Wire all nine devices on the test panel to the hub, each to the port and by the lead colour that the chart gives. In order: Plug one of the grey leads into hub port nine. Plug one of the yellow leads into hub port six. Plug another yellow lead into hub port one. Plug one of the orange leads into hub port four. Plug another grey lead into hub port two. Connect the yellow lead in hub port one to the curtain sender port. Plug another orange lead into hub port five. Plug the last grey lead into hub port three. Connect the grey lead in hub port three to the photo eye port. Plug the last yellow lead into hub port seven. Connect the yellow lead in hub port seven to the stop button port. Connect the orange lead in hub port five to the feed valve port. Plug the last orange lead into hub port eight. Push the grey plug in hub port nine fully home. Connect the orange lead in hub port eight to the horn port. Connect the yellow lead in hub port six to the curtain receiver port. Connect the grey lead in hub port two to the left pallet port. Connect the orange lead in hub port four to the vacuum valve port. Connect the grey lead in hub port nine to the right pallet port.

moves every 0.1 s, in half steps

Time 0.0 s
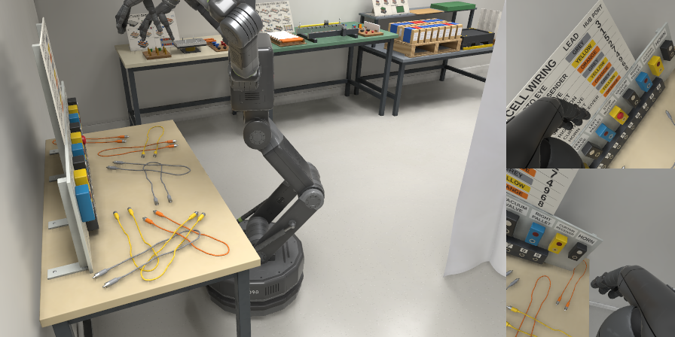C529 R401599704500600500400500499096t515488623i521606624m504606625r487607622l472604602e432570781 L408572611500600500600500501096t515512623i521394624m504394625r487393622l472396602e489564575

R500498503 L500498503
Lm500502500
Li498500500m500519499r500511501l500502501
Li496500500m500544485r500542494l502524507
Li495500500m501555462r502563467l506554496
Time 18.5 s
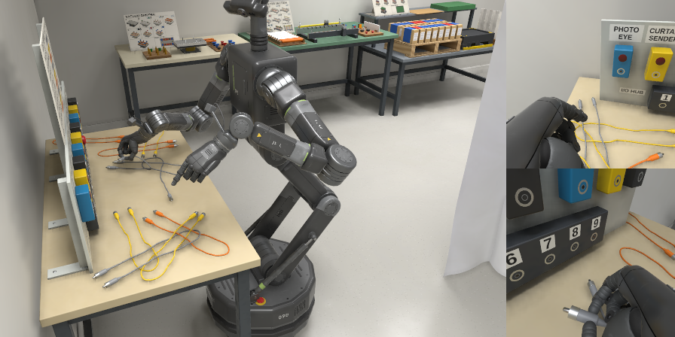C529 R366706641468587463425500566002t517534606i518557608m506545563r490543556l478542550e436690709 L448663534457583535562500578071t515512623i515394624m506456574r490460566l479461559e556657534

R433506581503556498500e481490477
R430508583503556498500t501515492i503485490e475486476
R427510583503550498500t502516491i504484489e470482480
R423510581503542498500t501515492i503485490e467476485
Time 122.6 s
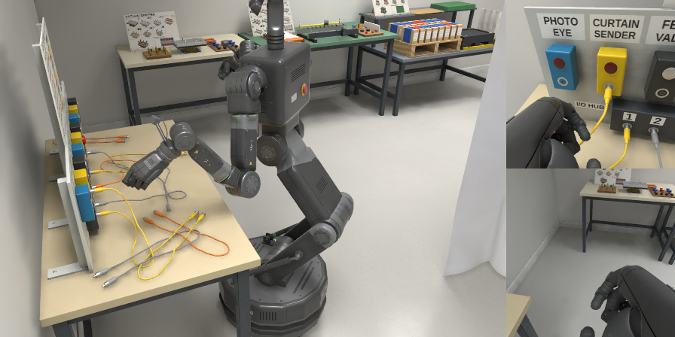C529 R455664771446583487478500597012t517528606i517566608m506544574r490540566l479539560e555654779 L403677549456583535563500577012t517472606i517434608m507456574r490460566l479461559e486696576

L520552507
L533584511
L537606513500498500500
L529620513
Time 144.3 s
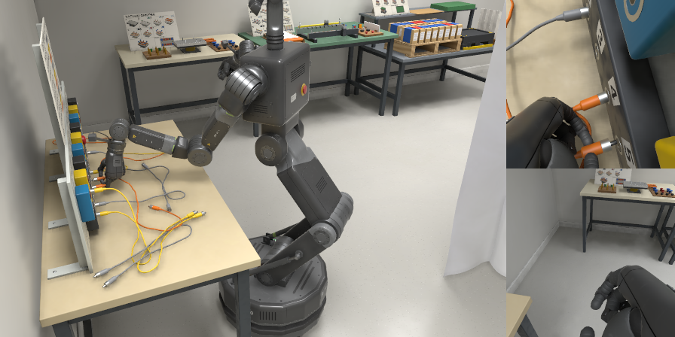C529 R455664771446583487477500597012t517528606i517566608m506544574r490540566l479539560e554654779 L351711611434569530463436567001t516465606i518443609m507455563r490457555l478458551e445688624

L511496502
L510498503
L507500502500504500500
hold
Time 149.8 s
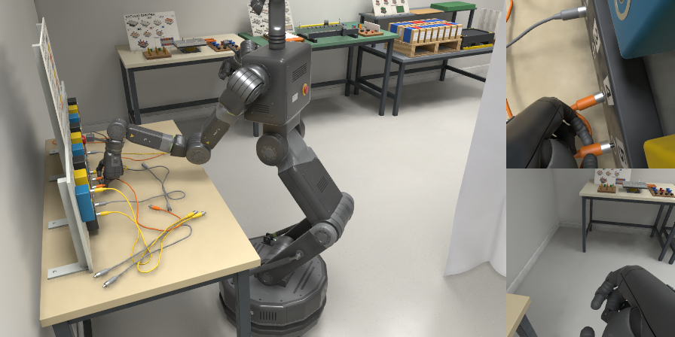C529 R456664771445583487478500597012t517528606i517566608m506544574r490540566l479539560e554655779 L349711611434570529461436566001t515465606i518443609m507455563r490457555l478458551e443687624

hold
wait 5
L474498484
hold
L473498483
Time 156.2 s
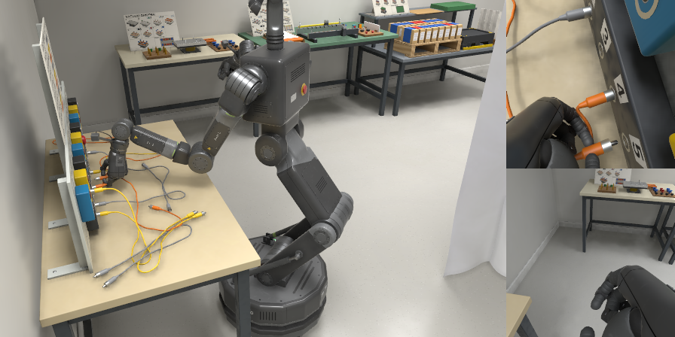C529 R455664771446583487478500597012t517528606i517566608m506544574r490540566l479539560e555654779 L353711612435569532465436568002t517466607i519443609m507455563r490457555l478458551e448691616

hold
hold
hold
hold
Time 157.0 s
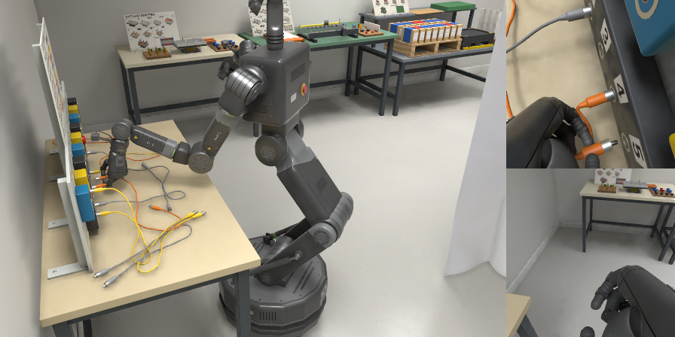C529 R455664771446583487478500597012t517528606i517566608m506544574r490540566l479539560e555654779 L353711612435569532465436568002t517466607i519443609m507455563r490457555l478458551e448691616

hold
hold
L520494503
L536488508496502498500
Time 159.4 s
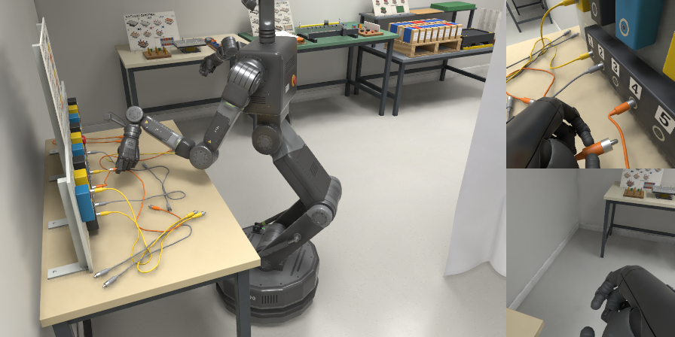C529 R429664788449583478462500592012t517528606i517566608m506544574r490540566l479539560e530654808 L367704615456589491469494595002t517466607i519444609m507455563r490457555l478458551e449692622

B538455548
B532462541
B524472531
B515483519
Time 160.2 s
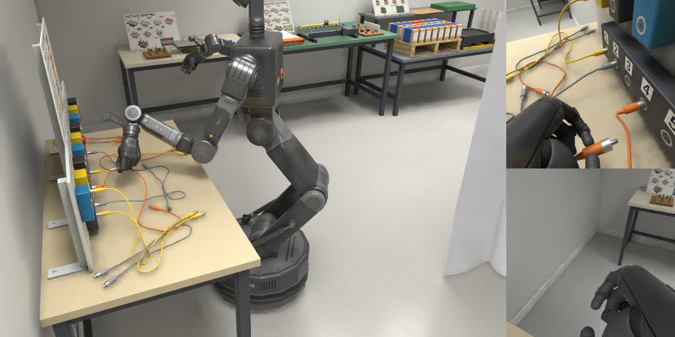C529 R410663795451583473451500587012t517528606i517566608m506544574r490540566l479539560e503654831 L368704616457589487458493590002t517466607i519443609m507455563r490457555l478458551e448692635

hold
hold
hold
hold
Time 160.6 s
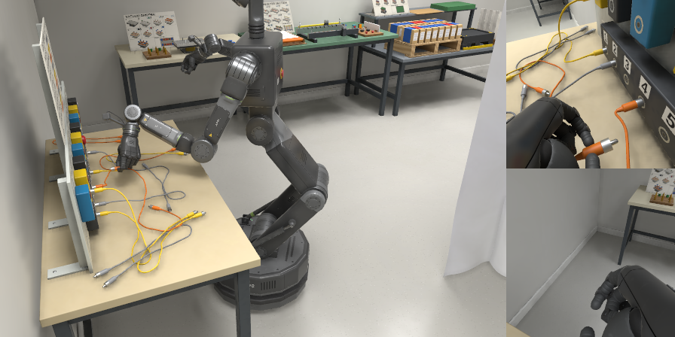C529 R409664796451583473451500587012t517528606i517566608m506544574r490540566l479539560e503654831 L367704617457589486458494590002t517466607i519443609m507455563r490457555l478458551e448692635

hold
L487510492497500500500
L471522487496500498500
L454530481493498498500
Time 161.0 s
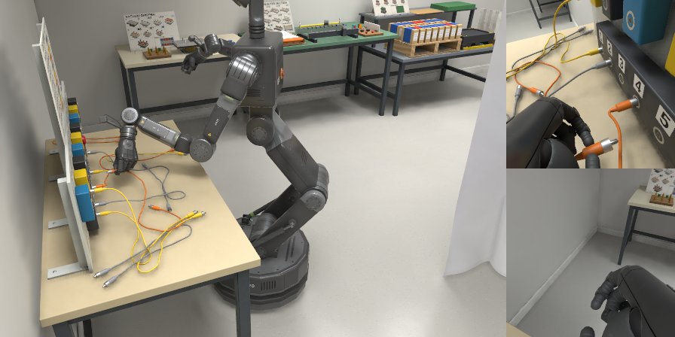C529 R409664796451583473451500587012t517528606i517566608m506544574r490540566l479539560e503654831 L363707615458589485458496591002t517466607i519443609m507455563r490457555l478458551e446691636

L445532478490498497500t502488494i501511493
L451526481t502487493i502512492
L465514486497500500500t502485492i503514492
L483504490t503483490i504515490
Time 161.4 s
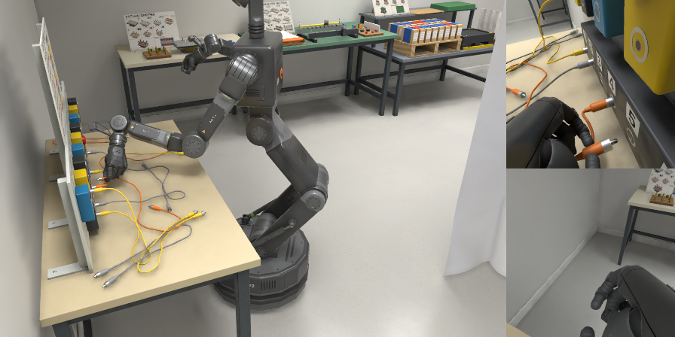C529 R409664796451583473451500587012t517528606i517566608m506544574r490540566l479539560e503654831 L354712611459589481457500590002t517466607i518443609m507455563r490457555l478458551e440687637

L494500495t502487493i502512493
Lt502490495i502509495
hold
Li499510494
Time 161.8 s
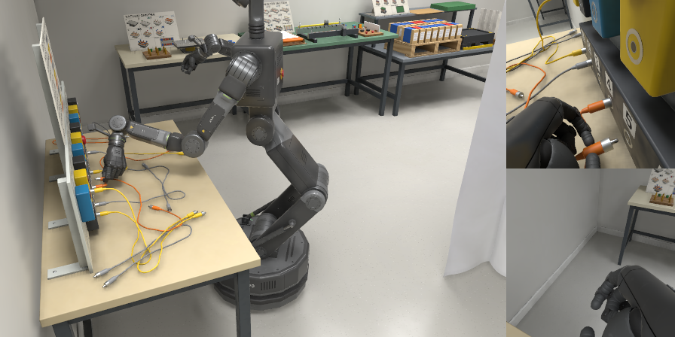C529 R409664796451583473451500587012t517528606i517566608m506544574r490540566l479539560e503654831 L354712611459589481457500590002t518466607i519443609m507455563r490457555l478458551e439687636

hold
hold
hold
hold
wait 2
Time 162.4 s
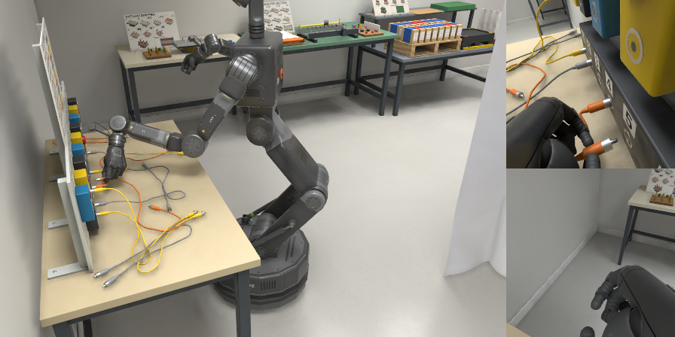C529 R409664796451583473451500587012t517528606i517566608m506544574r490540566l479539560e503654831 L354712611459589481457500590002t518466607i518443609m507455563r490457555l478458551e439687636

L499496498502504496500
L496494498503508490500
L494492495505508489500
L492492496503508490500
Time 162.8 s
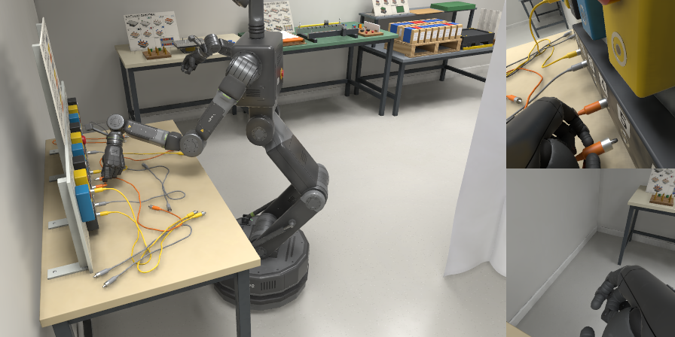C529 R409664796451583473451500587012t517528606i517566608m506544574r490540566l479539560e503654831 L353711611463592484461500592002t518467607i518443609m507455563r490457555l478458551e438685636

L494494495502506493500
L495496496501504494500
hold
hold
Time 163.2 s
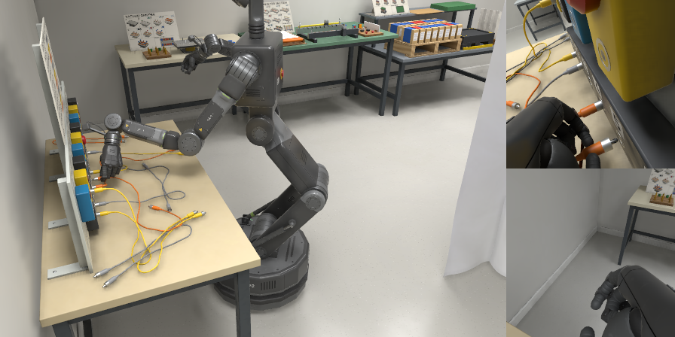C529 R409664796451583473451500587012t517528606i517566608m506544574r490540566l479539560e503654831 L352711610466593486464501593002t518467607i518443609m507455563r490457555l478458551e436684635

hold
L500500500500500503500
L499502498
L499502498500500503500
L498500497500500503500
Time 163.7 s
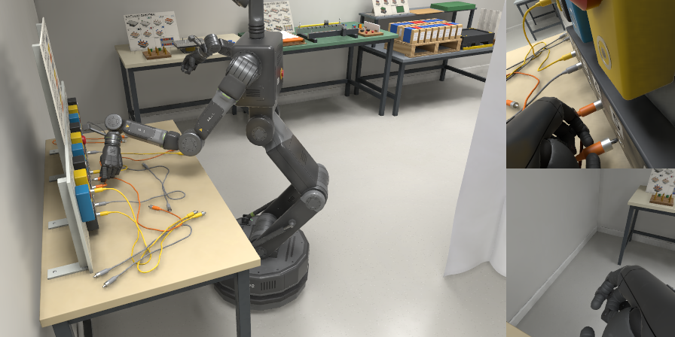C529 R409664796451583473451500587012t517528606i517566608m506544574r490540566l479539560e503654831 L352711610465592486464501593002t518466607i518443609m507455563r490457555l478458551e436684635

L496498498500500503500
L496498498
hold
L499498498
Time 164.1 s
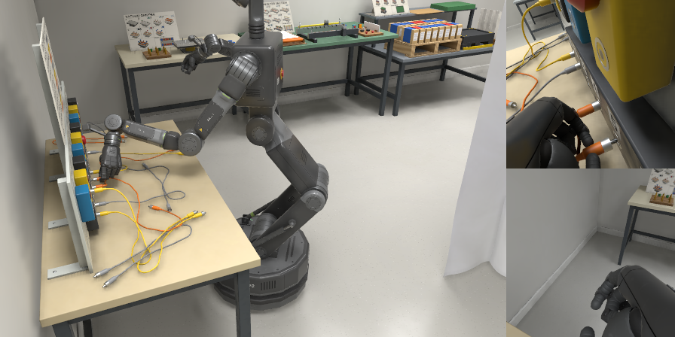C529 R409664796451583473451500587012t517528606i517566608m506544574r490540566l479539560e503654831 L351711610464592485464501593002t518466607i518443609m507455563r490457555l478458551e436684635

L496498498
hold
L496496498t501489495
L496496498t501488494i503512493
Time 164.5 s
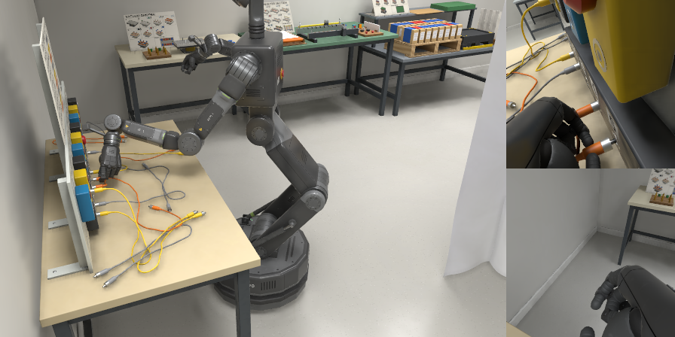C529 R409664796451583473451500587012t517528606i517566608m506544574r490540566l479539560e503654831 L351711610464592485464501593002t518466607i518443609m507455563r490457555l478458551e436684635

L496496498498496504500t501489495i502510494
L494496499498494507500t502488494i503512493
L493498498497492510500t502486492i503514491
L492498499497494510500t503485492i502516490
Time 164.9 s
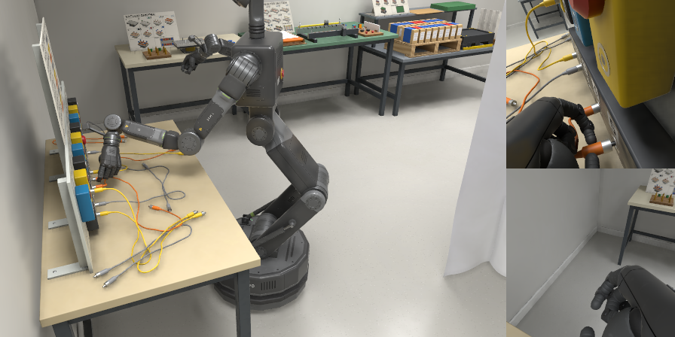C529 R409664796451583473451500587012t517528606i517566608m506544574r490540566l479539560e503654831 L350711609461590482460501592002t516466607i523442610m507455563r490457555l478458551e436684636

L490498500498496507500t503483491i499518487
L493498498498494507500t505482490i503519487
L492498496498494507500
L491498494499496506500
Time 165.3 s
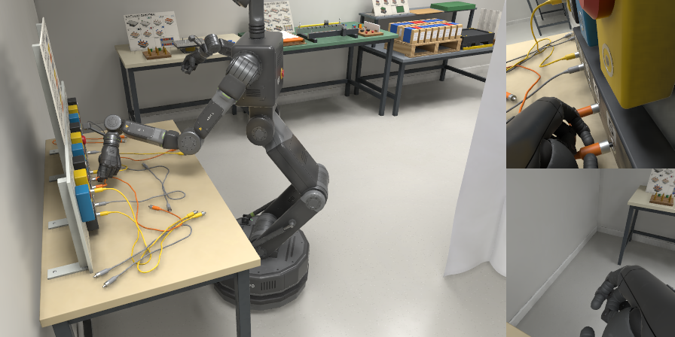C529 R409664796451583473451500587012t517528606i517566608m506544574r490540566l479539560e503654831 L349711609458588480457500590001t515466607i519443610m507455563r490457555l478458551e435684637

L489496495
L488498494
hold
L488498494
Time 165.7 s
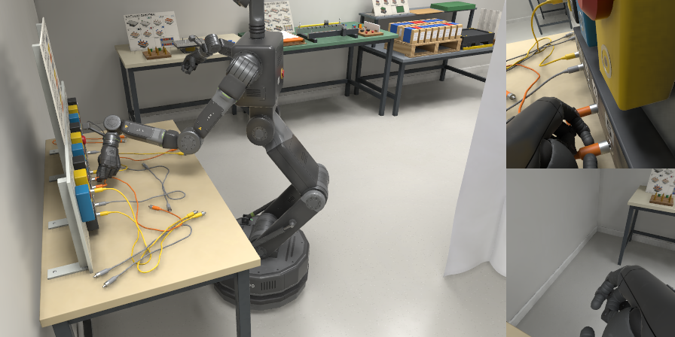C529 R410664796451583473451500587012t517528606i517566608m506544574r490540566l479539560e503654831 L348711609457588479456500590001t515465606i519443610m507455563r490457555l478458551e435683637

hold
hold
hold
hold
hold
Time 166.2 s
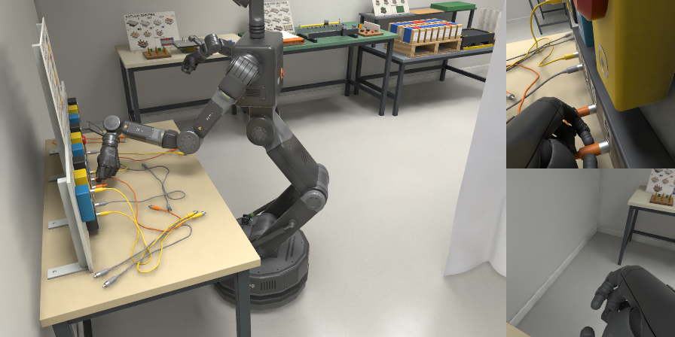C529 R409664796451583473451500587012t517528606i517566608m506544574r490540566l479539560e503654831 L348711609457588479456500590001t515465606i519443610m507455563r490457555l478458551e434683637

R489512515500504500500 L498498497
R482528533500510500500 L500498497
R479544553500526500500 L504498499t507482490i504519486
R480550561500540500500 L507500500t505486493i502515490
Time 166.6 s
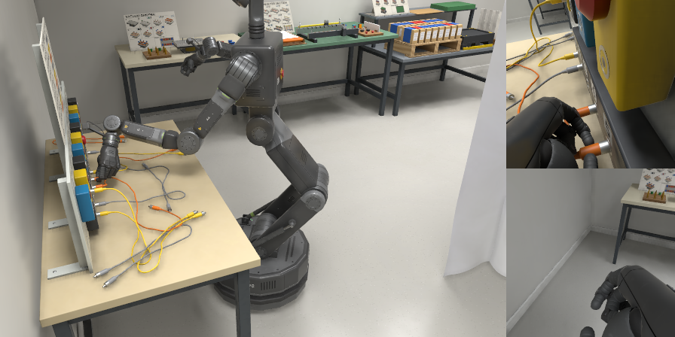C529 R407668801450583475456500590012t517528606i517566608m506544574r490540566l479539560e504656830 L348711609457588479456500590001t515466607i519443610m507455563r490457555l478458551e435684637

R486548559500538500500 Lt501495498i501505497
R493534548501524502500 L502498499t499500500i500499500
R498518528 L500496497t498501500i499498500
R501504509500504500500 L503492498t499502500i499498500
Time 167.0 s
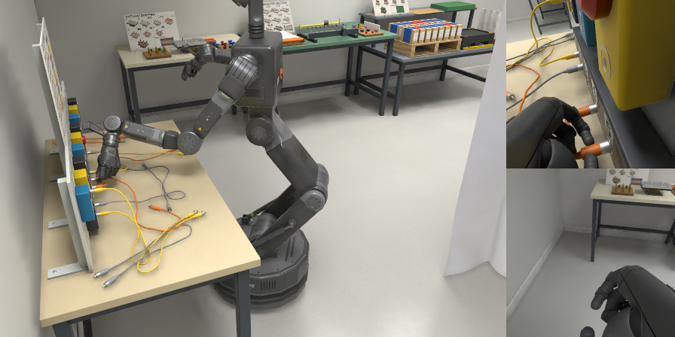C529 R404677813446583487477500597012t517528606i517566608m506544574r490540566l479539560e504660828 L348711609457588479456500590003t515467607i519441610m507455563r490457555l478458551e435684637

L511476502t500503500i500498499
L526458508500502500500t500506501i499494499m500500502r500501501l500501501e513508488
L549444516500514503500t501506500i499492499m500501506r500501502
L566438523500530503500t502502499i499495499m500502507r500502506l501502505e560538481
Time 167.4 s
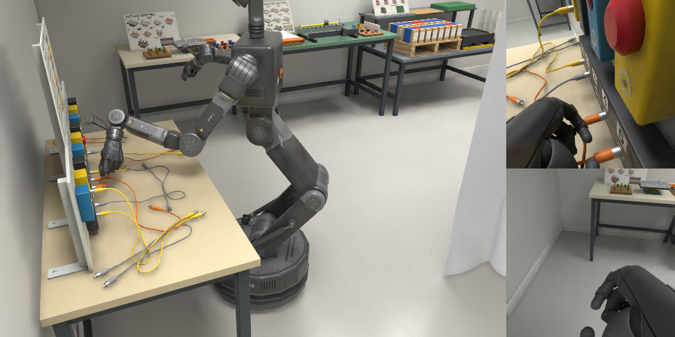C529 R404677813446583487478501597012t517528606i517566608m506544574r490540566l479539560e503660828 L353703611455587480459500591012t515472607i518435609m507456565r490458557l478459551e439686635

L566444523500544503500m500501507r500501504l501501504e571542483
L555454517498554501500i500500499m499500505r500501506l501501506
L545460514498560501500m499500504r500501505
L539458513500562503500l500501504
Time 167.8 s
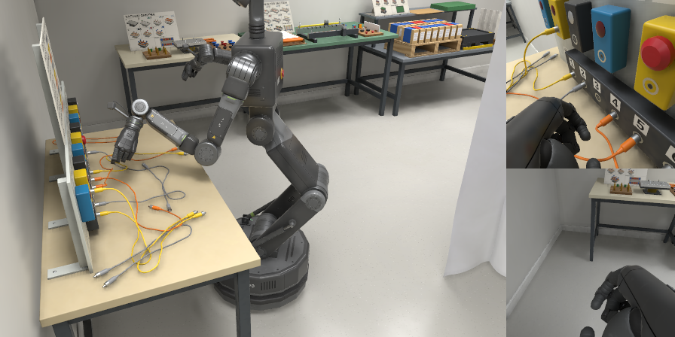C529 R404677813446583487478501597012t517528606i517566608m506544574r490540566l479539560e503660828 L365693616450586497495500600012t517472606i518434608m506457573r490459564l479461558e454693628

L538458515501562504500r500500502l500500502
L537460513501560504500r500500501
L537460513501560504500e550494439
L538458512501560502500e546482424
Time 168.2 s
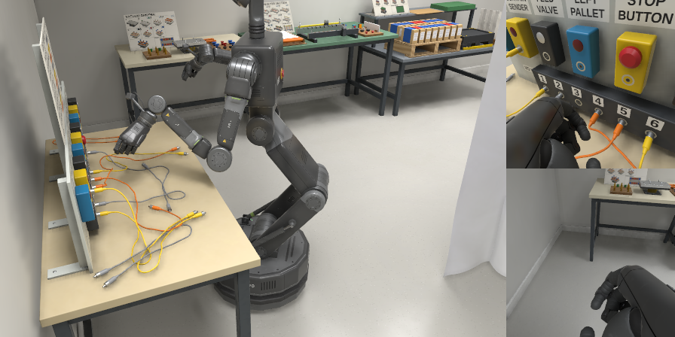C529 R404677813446583487478501597012t517528606i517566608m506544574r490540566l479539560e503660828 L373684620451585520538501593011t517472606i518433608m506457574r490460566l479461560e465694617

L539460513501560502500e545476425
L538460515502562503500e543474437
L537462513504560502500
L537460513504560502500
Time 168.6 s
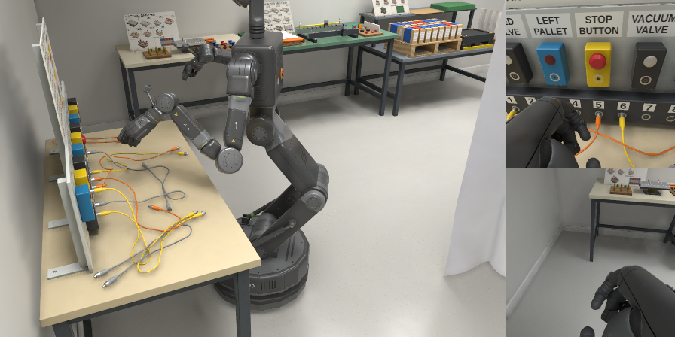C529 R404677813446583487478501597012t517528606i517566608m506544574r490540566l479539560e503660828 L381676624462584539573501568011t517472606i518433608m506457574r490460566l479461560e474689604

L542456517503560500500
L545452521503556500500
L545452521503540500500
L540458521503522500500
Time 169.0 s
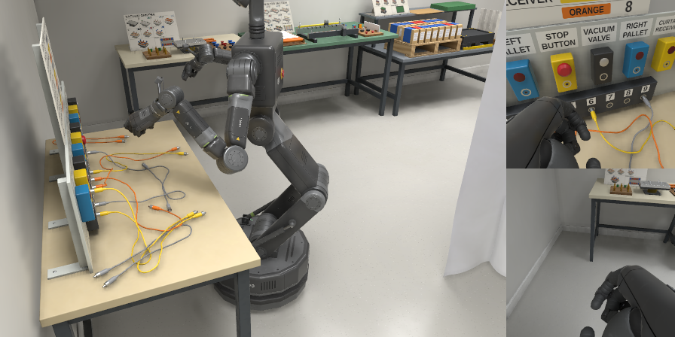C529 R404677813446583487478501597012t517528606i517566608m506544574r490540566l479539560e503660828 L391667629479583551593501536011t517472606i518433608m506457574r490460566l479461560e477684596

L522474513
hold
hold
hold
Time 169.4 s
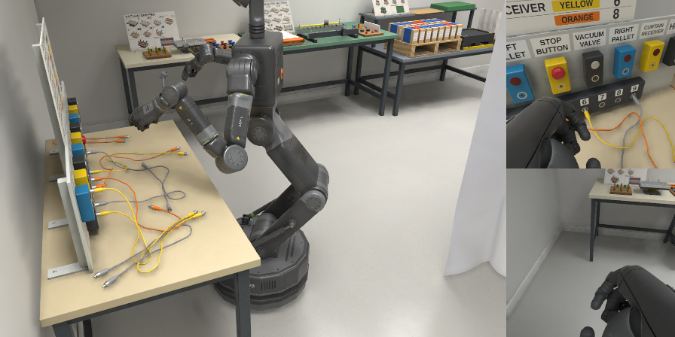C529 R404677813446583487478501597012t517528606i517566608m506544574r490540566l479539560e503660828 L394663631481583553594501533011t517472606i518433608m506457574r490460566l479461560e476683595

hold
L500500500
hold
R497500500
hold
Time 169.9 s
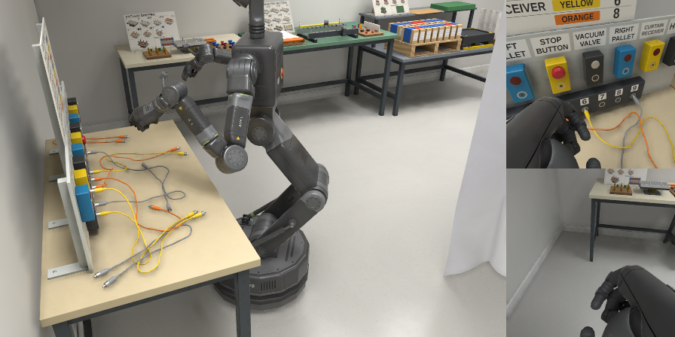C529 R404677813446583487478501597012t517528606i517566608m506544574r490540566l479539560e503660828 L394664631481583553594501533011t517472606i518433608m506457574r490460566l479461560e476683595

hold
hold
B500501502
B500505507
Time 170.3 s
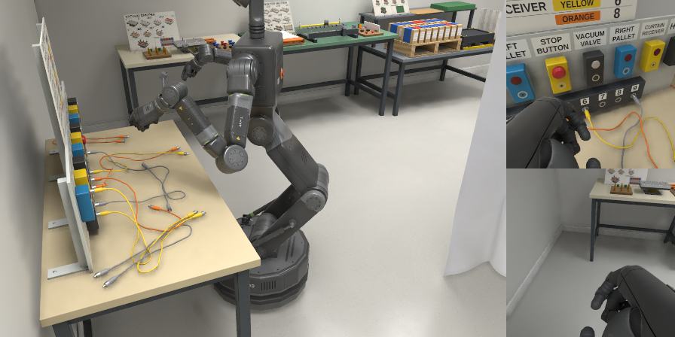C529 R403677812446583487477501597012t517528606i517566608m506544574r490540566l479539560e503660828 L395663630480583553594501534011t517472606i518433608m506457574r490460566l479461560e476683595

B500511514
B500517522
B500523530
B500529537
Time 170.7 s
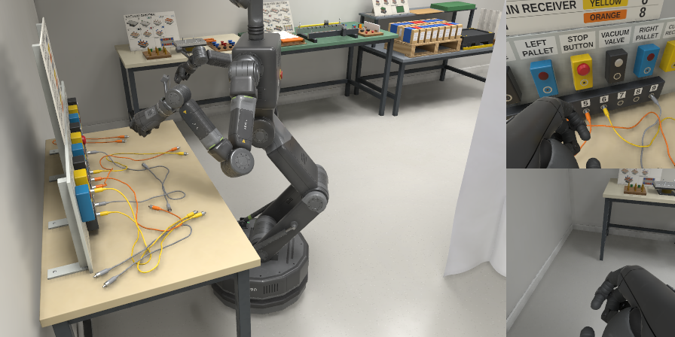C529 R394677798447583483470501596012t517528606i517566608m506544574r490540566l479539560e494660822 L399663615477583551592501540011t517472606i518433608m506457574r490460566l479461560e482683588

B499535545
B499539551
B499544558
B498548564
